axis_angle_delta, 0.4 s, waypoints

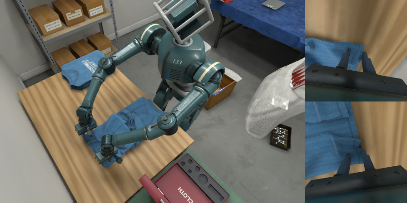R 647 -116 822, 22 6 -97, 97 -1 22, 32. L 646 86 820, 22 -6 -97, 97 0 22, 32. Base. Camera 698 539 1871, -40 -46 -80, -76 65 0

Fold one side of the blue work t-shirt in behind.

right position: -0.1 -0.1 -0.3; rotation: -0.08 1.00 -0.05 0.4
left position: -0.1 0.0 -0.3; rotation: 0.05 1.00 0.00 0.4; gripper: 3.2
base: 0.0 0.0 0.0
